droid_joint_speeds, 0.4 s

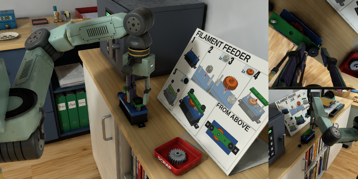R joints -80 105 62 117 64 107 93, 583 118 961, 1 1 -100, 68 -73 0, 38. Torso joints 562. Base. Camera 340 -564 1405, 27 82 -50, 95 -32 0

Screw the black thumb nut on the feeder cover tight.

[0.00, 0.00, 0.00, 0.00, 0.00, 0.00, 0.00, 1.00, 0.000, 0.000, 0.000, 0.000]
